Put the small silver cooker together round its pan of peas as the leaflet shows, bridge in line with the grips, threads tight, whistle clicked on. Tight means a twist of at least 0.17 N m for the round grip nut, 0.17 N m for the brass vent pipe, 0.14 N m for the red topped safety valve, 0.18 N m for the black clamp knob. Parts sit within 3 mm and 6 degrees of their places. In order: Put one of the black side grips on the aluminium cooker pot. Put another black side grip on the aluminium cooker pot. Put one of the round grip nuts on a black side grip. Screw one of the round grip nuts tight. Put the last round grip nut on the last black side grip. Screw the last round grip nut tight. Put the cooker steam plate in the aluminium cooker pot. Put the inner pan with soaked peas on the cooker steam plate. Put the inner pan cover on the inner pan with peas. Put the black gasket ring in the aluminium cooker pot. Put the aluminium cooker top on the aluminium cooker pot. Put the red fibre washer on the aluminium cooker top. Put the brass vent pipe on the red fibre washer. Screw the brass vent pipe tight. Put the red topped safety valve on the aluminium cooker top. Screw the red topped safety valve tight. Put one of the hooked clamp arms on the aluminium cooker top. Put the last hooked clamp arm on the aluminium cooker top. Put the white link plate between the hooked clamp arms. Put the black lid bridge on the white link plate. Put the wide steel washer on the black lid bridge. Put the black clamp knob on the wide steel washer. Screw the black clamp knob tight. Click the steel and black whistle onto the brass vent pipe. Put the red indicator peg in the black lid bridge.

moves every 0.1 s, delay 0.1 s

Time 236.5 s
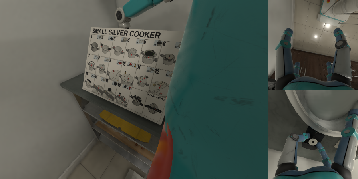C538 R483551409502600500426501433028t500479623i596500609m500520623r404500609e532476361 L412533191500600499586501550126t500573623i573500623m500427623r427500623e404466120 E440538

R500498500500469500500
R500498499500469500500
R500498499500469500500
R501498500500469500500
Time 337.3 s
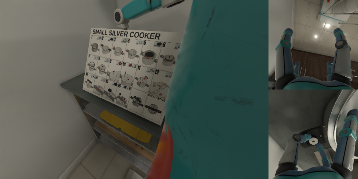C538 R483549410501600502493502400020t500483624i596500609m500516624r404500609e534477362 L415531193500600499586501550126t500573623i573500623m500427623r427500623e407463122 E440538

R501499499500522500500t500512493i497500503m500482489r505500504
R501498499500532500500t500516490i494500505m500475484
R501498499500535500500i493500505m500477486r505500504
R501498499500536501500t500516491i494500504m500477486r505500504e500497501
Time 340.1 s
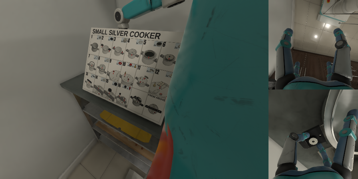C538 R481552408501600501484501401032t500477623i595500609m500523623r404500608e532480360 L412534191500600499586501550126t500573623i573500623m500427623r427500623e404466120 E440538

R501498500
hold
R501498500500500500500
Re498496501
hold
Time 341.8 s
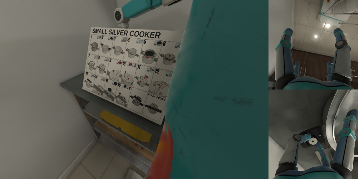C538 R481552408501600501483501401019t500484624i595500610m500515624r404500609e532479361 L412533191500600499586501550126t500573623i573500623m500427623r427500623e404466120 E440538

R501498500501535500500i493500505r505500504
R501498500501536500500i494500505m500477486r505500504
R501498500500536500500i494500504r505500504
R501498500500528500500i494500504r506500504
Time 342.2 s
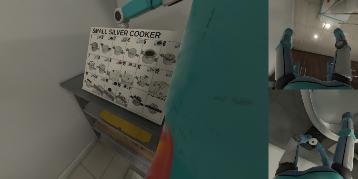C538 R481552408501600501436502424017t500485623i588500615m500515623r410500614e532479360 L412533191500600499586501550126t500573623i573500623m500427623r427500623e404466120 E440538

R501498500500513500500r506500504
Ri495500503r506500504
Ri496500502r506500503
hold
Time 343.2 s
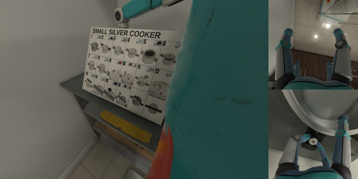C538 R481552409502600500423501436021t500483623i583500619m500517624r416500618e532479360 L412533191500600499586501550126t500573623i573500623m500427623r427500623e404466120 E440538

Rt500496500i507500495m500507499r492500495
Ri510500492r491500494
Rt500499500i509500493m500502500
Ri507500494
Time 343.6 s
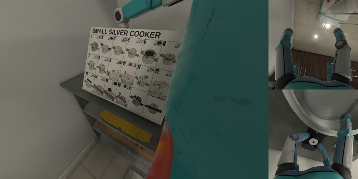C538 R481552409502600500423502436032t500478623i588500615m500523623r409500614e532479360 L412533191500600499586501550126t500573623i573500623m500427623r427500623e404466120 E440538

R500498499500496500500i505500496m500499500r496500496
R500498499500489500500
R501498499500478500500
R501498500500466500500e500497500
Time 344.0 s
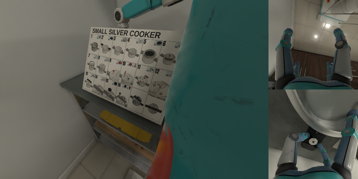C538 R481552409502600501428502431033t500477623i596500609m500523623r406500610e532479360 L412533191500600499586501550126t500573623i573500623m500427623r427500623e404466120 E440538

R500498500500458500500
R500498500500456500500
R501499499500466500500
R501498500500484500500
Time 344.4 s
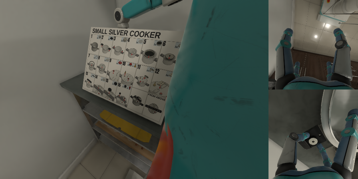C538 R481552408501600501478502403033t500477623i596500609m500523623r404500608e532479360 L412533191500600499586501550126t500573623i573500623m500427623r427500623e404466120 E440538

R501498500500496500500
hold
hold
Rt500505500m500496500
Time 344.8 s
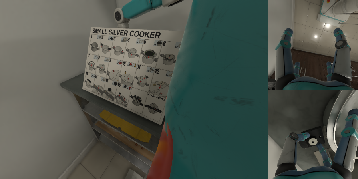C538 R481552408501600501492501400033t500477623i596500609m500523623r404500608e532479360 L412533191500600499586501550126t500573623i573500623m500427623r427500623e404466120 E440538

hold
Rt500505500m500496500
Rt500505500m500496500
Rt500505500m500496500
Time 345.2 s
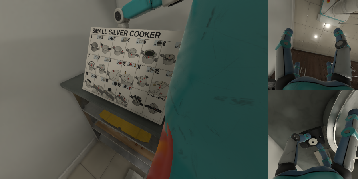C538 R481552408501600501492501400024t500482623i596500609m500520623r404500608e532479360 L412533191500600499586501550126t500573623i573500623m500427623r427500623e404466120 E440538

Rm500496500
Rt500500499m500495500
Rt500505498m500495498
Rt500511494i496500503m500487493r502500502
Rt500517491i495500504m500480488r504500503
R500498500500508500500t500517490i495500504m500479487r505500504
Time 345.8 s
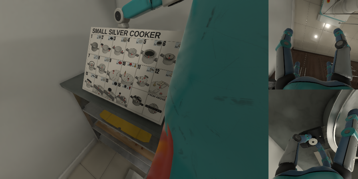C538 R481552408501600501492501400018t500485624i595500609m500516623r404500609e532479360 L412533191500600499586501550126t500573623i573500623m500427623r427500623e404466120 E440538

R500498500500522500500t500517491i495500504r505500504
R500497499500532500500i495500504r505500504
R500497499500535501500i494500504r505500504
R500497499500536501500i494500504r506500504
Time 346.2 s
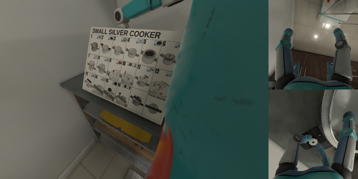C538 R481552409502600501464501407017t500486623i589500614m500516623r410500613e532479360 L412533191500600499586501550126t500573623i573500623m500427623r427500623e404466120 E440538

R500497499500536500500i494500504r506500504e499496500
R500497499500527500500i494500503r506500503
R500497499500513500500i494500503r506500503
Ri495500503r506500503
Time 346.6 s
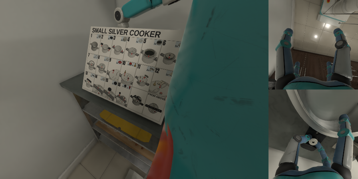C538 R481552408502600500425501434017t500486623i583500618m500516623r416500617e532478360 L412533191500600499586501550126t500573623i573500623m500427623r427500623e404466120 E440538

Ri495500503
hold
Ri498500501r503500502
Rt500513493m500484491
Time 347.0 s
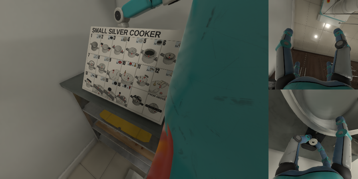C538 R481551408502600500423501437017t500486623i576500622m500516623r422500620e532478360 L412533191500600499586501550126t500573623i573500623m500427623r427500623e404466120 E440538

Rt500504498i501500500m500494497r501500500
Rt500499500m500501500r498500499
Rt500498500m500502500r498500499
Rt500497500m500503500r498500499
Rt500497500m500504500
R501498500t500494499i509500494m500505500r491500495
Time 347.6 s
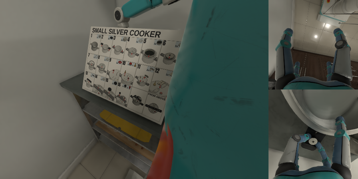C538 R481551408501600500423501437023t500482624i578500622m500518623r422500620e532478360 L412533191500600499586501550126t500573623i573500623m500427623r427500623e404466120 E440538

Ri510500493r489500493
Rt500497499i510500494r489500493
Rt500499500i511500492r491500494
R501498500500499500500i510500493r494500496
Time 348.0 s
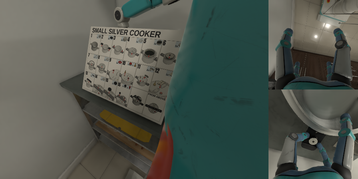C538 R481551408501600500423501437032t500477623i588500615m500522623r411500614e532478360 L412533191500600499586501550126t500573623i573500623m500427623r427500623e404466120 E440538

R500498500500492500500i505500496r495500496
R500499500500483500500i506500495r496500497
R500499500500472500500i503500497
R501499500500462500500i502500498
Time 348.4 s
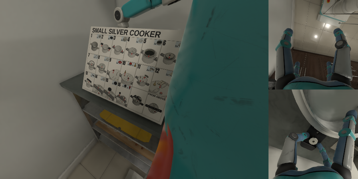C538 R481551409502600500435501424033t500477623i595500610m500523623r405500609e532478360 L412533191500600499586501550126t500573623i573500623m500427623r427500623e404466120 E440538

R501498500500457500500i501500499
R500498500500459500500
R500498499500474500500
hold
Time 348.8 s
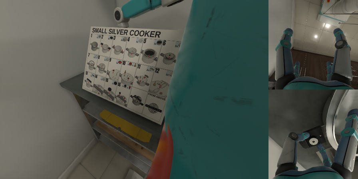C538 R481551409501600501488501401033t500477623i596500609m500523623r404500608e532479360 L412533191500600499586501550126t500573623i573500623m500427623r427500623e404466120 E440538

R501498500
hold
Rt500504500m500497500
Rt500505500m500496500
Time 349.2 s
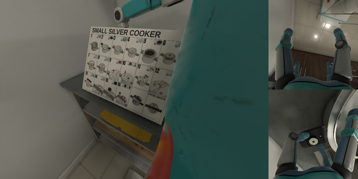C538 R481551409501600501492501400033t500477623i596500608m500523623r404500608e532479360 L412533191500600499586501550126t500573623i573500623m500427623r427500623e404466120 E440538

Rm500496500
Rt500505500m500496500
Rt500505500m500496500
Rt500505500m500496500
